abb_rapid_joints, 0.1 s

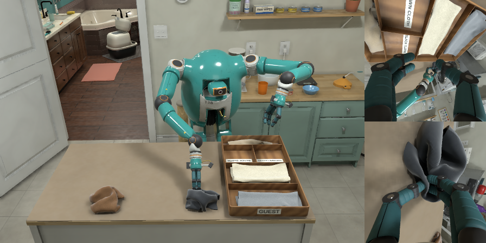R joints 83 38 -81 56 44 -43 67, 755 -209 833, 70 -8 -71, 70 -8 71, 1, tips 0 -8 142, 12 10 145, -12 11 145. L joints 82 75 -54 103 -82 69 51, 540 199 1043, 31 -40 -86, 95 13 28, 39, tips 0 29 146, 12 -28 147, -12 -28 147. Torso joints 465. Base. Camera 1960 -367 1878, -87 7 -48, 10 99 -3
T_ROB_R: MoveAbsJ [82.9,37.9,-81.4,56.1,44.2,-43.5,67.4], vmax, fine, tool0;
T_ROB_R: g_MoveTo 1.4;
T_ROB_R: Set_thumb [0.0,-7.7,142.1];
T_ROB_R: Set_index [11.5,10.4,144.6];
T_ROB_R: Set_middle [-11.5,11.2,145.2];
T_ROB_L: MoveAbsJ [82.4,74.9,-53.8,103.0,-82.1,68.6,51.5], vmax, fine, tool0;
T_ROB_L: g_MoveTo 39.5;
T_ROB_L: Set_thumb [0.0,28.7,145.6];
T_ROB_L: Set_index [11.5,-27.9,146.6];
T_ROB_L: Set_middle [-11.5,-27.9,146.7];
Set_torso [464.8];
Set_base [0.0,0.0,0.0];

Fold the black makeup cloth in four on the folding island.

T_ROB_R: MoveAbsJ [83.4,38.9,-81.0,57.8,44.5,-44.6,67.4], vmax, fine, tool0;
T_ROB_R: g_MoveTo 0.0;
T_ROB_R: Set_thumb [0.0,8.3,134.0];
T_ROB_R: Set_index [11.5,-3.1,138.7];
T_ROB_R: Set_middle [-11.5,-4.8,138.2];
T_ROB_L: g_MoveTo 39.4;
T_ROB_L: Set_thumb [0.0,28.7,145.7];
T_ROB_L: Set_index [11.5,-28.3,146.3];
T_ROB_L: Set_middle [-11.5,-27.9,146.1];
Set_base [-0.1,-0.1,0.0];
